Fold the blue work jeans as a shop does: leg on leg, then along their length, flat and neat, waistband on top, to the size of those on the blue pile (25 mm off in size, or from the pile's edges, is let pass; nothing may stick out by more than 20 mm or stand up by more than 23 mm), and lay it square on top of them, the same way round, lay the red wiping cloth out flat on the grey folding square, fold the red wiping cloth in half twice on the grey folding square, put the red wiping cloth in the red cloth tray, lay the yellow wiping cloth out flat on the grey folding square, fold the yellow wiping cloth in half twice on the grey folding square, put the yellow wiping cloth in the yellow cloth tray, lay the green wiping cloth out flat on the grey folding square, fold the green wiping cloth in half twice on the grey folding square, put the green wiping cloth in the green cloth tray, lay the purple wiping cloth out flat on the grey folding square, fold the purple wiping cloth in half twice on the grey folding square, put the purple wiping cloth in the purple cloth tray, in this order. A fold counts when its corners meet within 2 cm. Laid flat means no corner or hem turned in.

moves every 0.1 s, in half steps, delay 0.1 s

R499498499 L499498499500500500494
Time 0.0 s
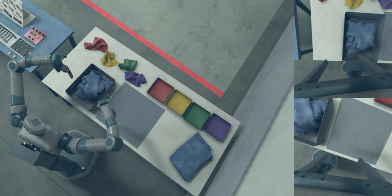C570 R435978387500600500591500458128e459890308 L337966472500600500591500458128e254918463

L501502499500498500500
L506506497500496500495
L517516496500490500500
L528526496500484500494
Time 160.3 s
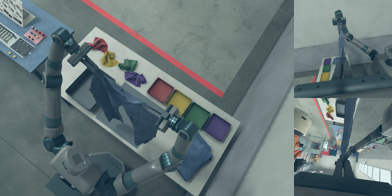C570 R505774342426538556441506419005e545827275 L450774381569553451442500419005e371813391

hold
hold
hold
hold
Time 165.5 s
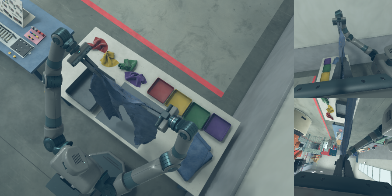C570 R505774342426538556441506419005e545827275 L450774381569553451442500419005e371813391

hold
hold
hold
hold
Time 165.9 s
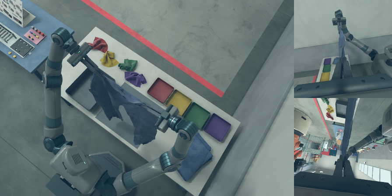C570 R505774342426538556441506419005e545827275 L450774381569553451442500419005e371813391

hold
hold
hold
hold
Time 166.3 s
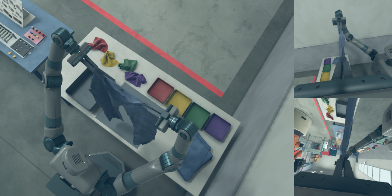C570 R505774342426538556441506419005e545827275 L450774381569553451442500419005e371813391

hold
hold
hold
hold
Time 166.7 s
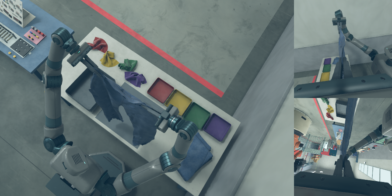C570 R505774342426538556441506419005e545827275 L450774381569553451442500419005e371813391

hold
hold
hold
hold
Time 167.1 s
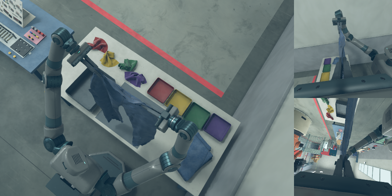C570 R505774342426538556441506419005e545827275 L450774381569553451442500419005e371813391

hold
hold
hold
hold
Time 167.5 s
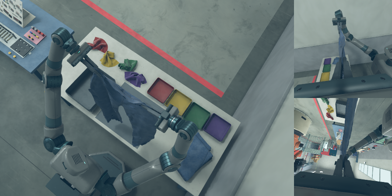C570 R505774342426538556441506419005e545827275 L450774381569553451442500419005e371813391

hold
hold
hold
hold
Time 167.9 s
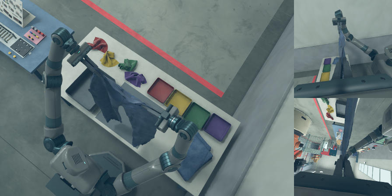C570 R505774342426538556441506419005e545827275 L450774381569553451442500419005e371813391

hold
hold
hold
hold
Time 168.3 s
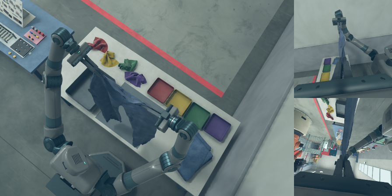C570 R505774342426538556441506419005e545827275 L450774381569553451442500419005e371813391

R495518485501498499500e515520489 L494518486501500499500
R492542473503498497500 L490544478504500498500
R491574462504498493500 L486576468507502498500e449570550
R492594458505496491500 L484596464510504498500
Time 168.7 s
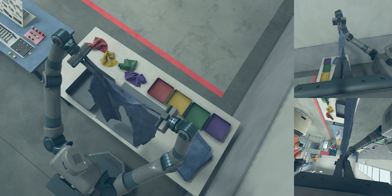C570 R505776341426538556442507419005e547830273 L450777380569553451442501419005e369815393

R494602465507494490500 L486602471510504498500
R499598480507494490500 L492598482511506497500
R507590501508494488500 L501586501511506497500
R515582519508494488500 L512578519511506497500e487552529
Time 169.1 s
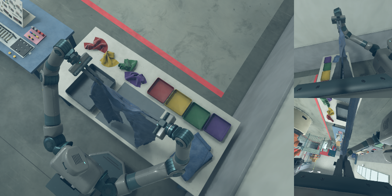C570 R504791336427539556443512418005e555844268 L449792376569555453441506420005e360827401

R527578536506494487500 L523572537511506497500
R538572548506494487500 L532570551514504497500
R544568559506494487500 L542570560514506497500
R550564567508494485500 L548570569514506497500
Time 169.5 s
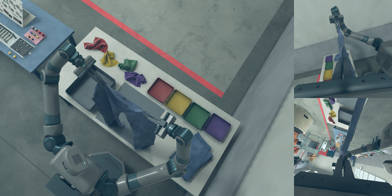C570 R508803340428542556447519418005e559853269 L452804380569557455439512422005e358835405

R554562574508494485500 L553566575514506497500
R556562578508494485500 L555562582517504496500e540528512
R555562580508494485500 L553562581517504496500
R550564578508494485500 L552564580517504496500
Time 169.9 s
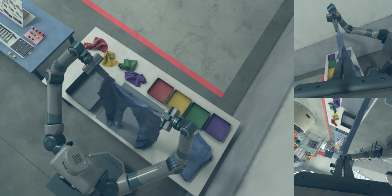C570 R517814352429544555451526417005e558858274 L461815392568559457436519425005e363841408

R549564571508494485500 L549568574514504497500
R547568567508496485500 L544566570514504497500
R547570567509496487500 L543568569514504497500e533528508
R546572569509496487500 L544566567514504497500
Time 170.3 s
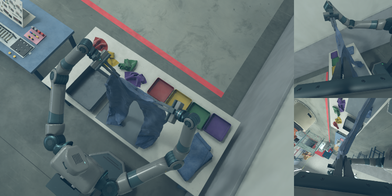C570 R525824364430547554457533416005e557861280 L469825405568561460435525429005e369846410

R549570571509496487500 L546568569514504497500
R550568573508496485500 L549568571514502497500
R550568576506496487500 L550570573514502497500
R549570574506496487500 L550570573514504497500
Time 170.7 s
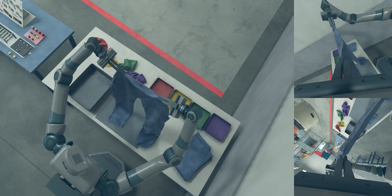C570 R533835376432549555461539417005e555865285 L477836416568563462434532432005e374850411

R549572571506496487500 L549572571514504497500
R548574566508496485500 L547574567514504497500
R545574560508496485500 L545574560514502497500
R539576555509496487500 L542574552514502497500e545522495
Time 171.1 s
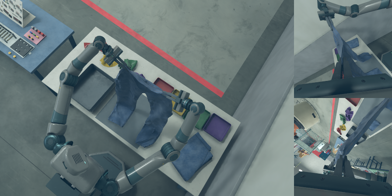C570 R541847388433551554466545417005e551864293 L485848428569564465433537436005e382854411

R532578545508496488500 L534574542514502497500
R523582537508496488500 L527578533514504497500
R514584523508496485500 L517580523515504495500
R508588512508496485500 L506588514517504496500
